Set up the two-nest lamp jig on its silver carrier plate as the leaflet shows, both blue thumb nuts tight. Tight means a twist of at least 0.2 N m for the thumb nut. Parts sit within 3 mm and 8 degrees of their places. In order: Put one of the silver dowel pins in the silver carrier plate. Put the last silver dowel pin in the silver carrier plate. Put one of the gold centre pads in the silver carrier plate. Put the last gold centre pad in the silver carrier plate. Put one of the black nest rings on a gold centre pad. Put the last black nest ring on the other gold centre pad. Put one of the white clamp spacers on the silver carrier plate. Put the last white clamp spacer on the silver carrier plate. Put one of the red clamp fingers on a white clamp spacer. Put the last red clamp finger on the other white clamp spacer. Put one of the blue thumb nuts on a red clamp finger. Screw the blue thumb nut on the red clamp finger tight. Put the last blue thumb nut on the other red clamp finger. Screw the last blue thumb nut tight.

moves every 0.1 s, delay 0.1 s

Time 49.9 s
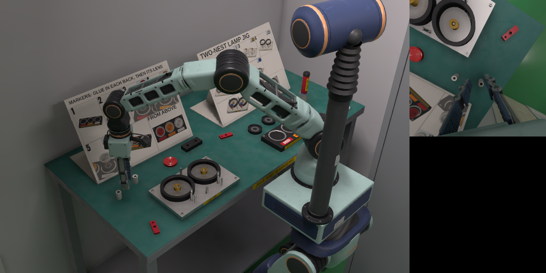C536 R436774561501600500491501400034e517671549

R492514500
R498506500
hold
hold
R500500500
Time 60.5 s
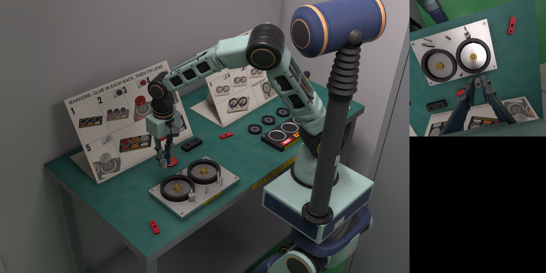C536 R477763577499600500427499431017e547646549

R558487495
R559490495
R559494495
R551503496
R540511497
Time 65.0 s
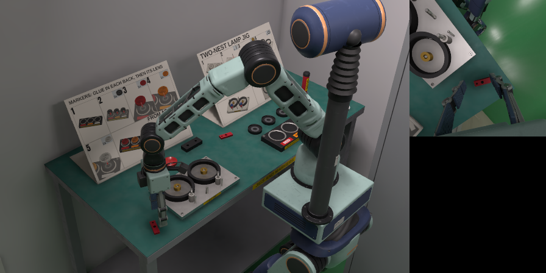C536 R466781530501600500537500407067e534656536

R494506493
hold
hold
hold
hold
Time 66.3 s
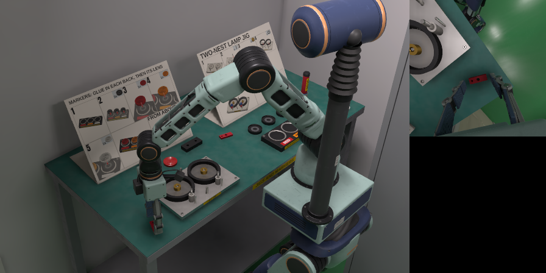C536 R464784528500600499536500407067e532658535

R500509499
R501505500
hold
R500500500
R500500499500500500473
hold
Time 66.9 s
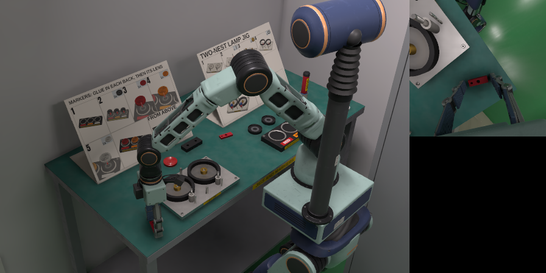C536 R464787528500600500536500407067e531660534

hold
hold
hold
hold
hold
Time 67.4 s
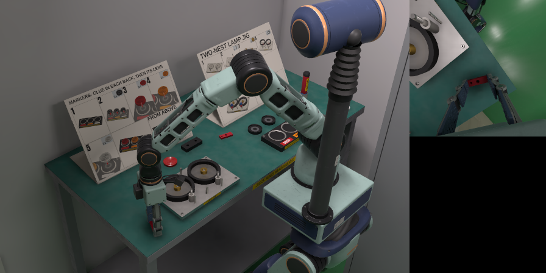C536 R464787528500600500537500407051e531660534

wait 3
Re497499509
R500496501500501500500
R501487503500504500500
R504480504500512500500
R509479507500523500500
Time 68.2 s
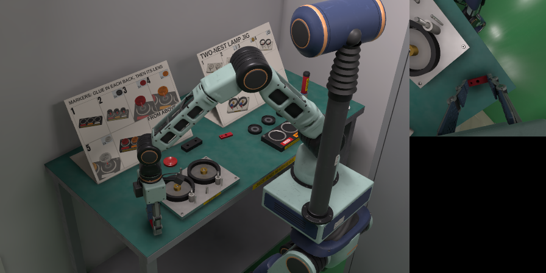C536 R464783528500600500531500405051e533657537

R511480510500532500500
R513482512500537499500
R514485514500539499500
R515488514500540499500
R515488513501541499500
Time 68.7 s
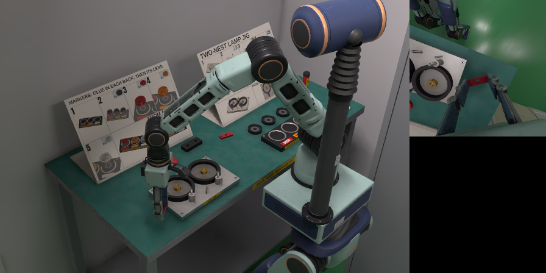C536 R471773535500600500468500405051e543650537

R514489513501541499500
R514491513500540500500
R514491513500541500500
R514491513500541499500
R514492513501540499500
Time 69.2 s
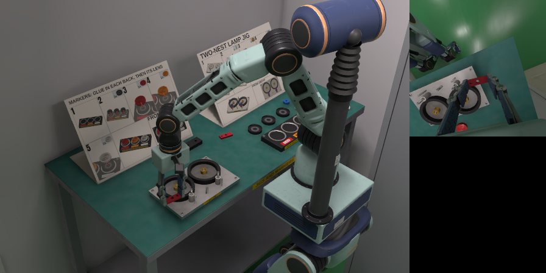C536 R479767542500600500410499456051e551645537

R514493514501540499500
R514494513500540500500
R514495513500540500500
R515496513501540499500e511494509
R513499512501537499500e509495511
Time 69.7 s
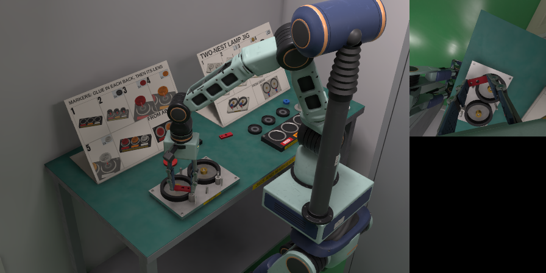C536 R487764549500600500405500531051e558642540

R510503511500531500500e505497508
R509506508500525500500
R506509505500516500500
R503510503500509500500
hold
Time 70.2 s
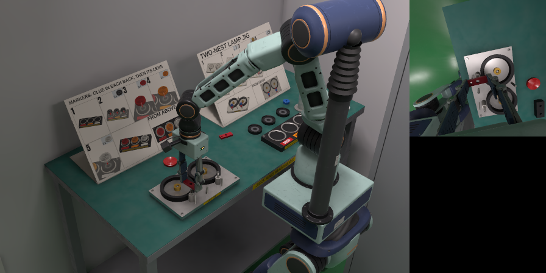C536 R492767553500600500430500571051e559641541

hold
R501500500500500500500
hold
R500501499
R500504498501500500500
R500507498
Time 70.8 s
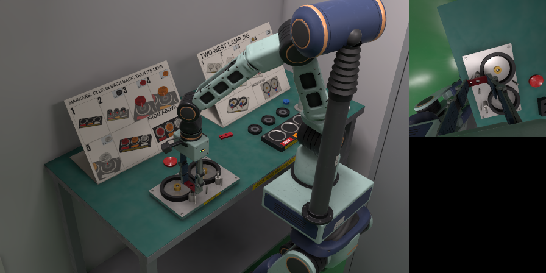C536 R492768554500600500431500572051e558642540

R500510499
R499510500500501501500
R500509500
R500507500
R500507500
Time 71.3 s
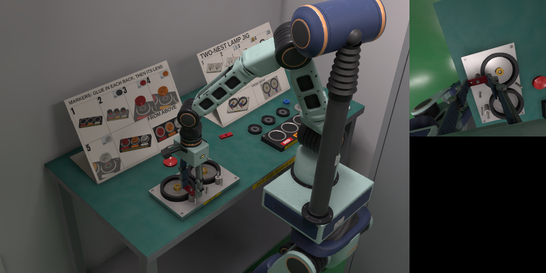C536 R492773553499600501432499573051e556643539

R500506500
R500503500
R500501500
hold
hold
R500501500500500500513
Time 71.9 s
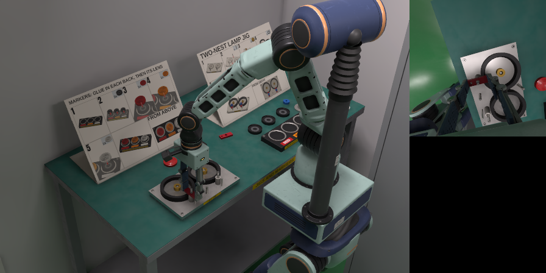C536 R492775553499600501432499573051e555644538

hold
hold
hold
R500496501
R500487502500499500500
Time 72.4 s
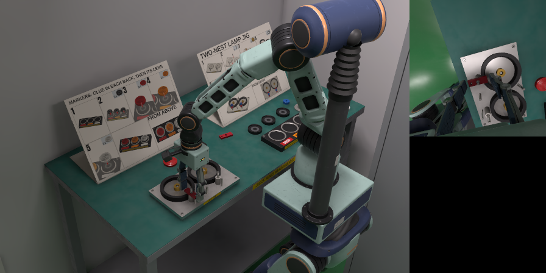C536 R492775553499600501432499573064e555644539

R502479507500496500500
R507475519500492500500
R511476534500487500500
R515483547500482499500
R518490555500478499500
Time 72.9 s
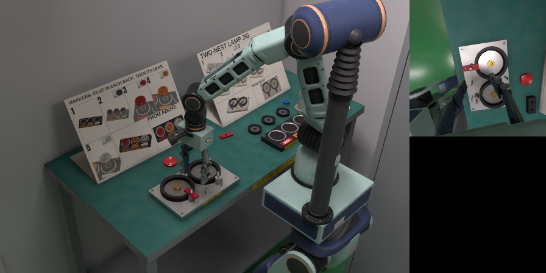C536 R497763567499600501418499558064e564639548

R519496557500477500500
R520500559500476500500
R520503559501476499500
R519505559501476499500
R518506558501476500500
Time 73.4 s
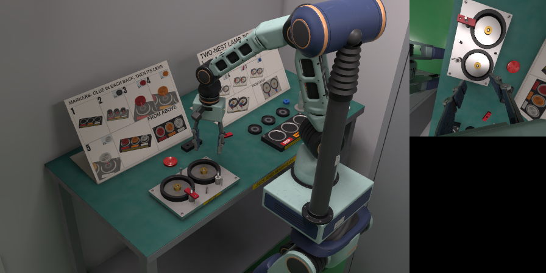C536 R508763599500600500401500517064e564639558

R518508559501476500503
R519510559501476500500
R518513558501477500500
R518517557501477500500
R517521552501479500500
